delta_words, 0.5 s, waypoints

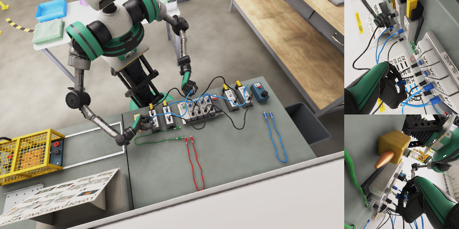R -193 889 412, 96 24 16, -16 0 99, 1, tips 19 34 106, 19 57 108, 7 45 63, -10 43 56, -22 41 51. L 62 845 564, 68 34 -65, 69 1 73, 2, tips 17 -34 107, 18 -57 108, 6 -45 63, -11 -43 56, -22 -42 51. Base. Camera 992, -8 89 45, 100 9 0

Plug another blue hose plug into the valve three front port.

R right 2 down 4 away 2 tipnear 1 tipright 1 close 1t502515492i503485490m500500500r500500500l501499501 L right 0 close 2t501491496i502508496m500500500r500500500l500500500
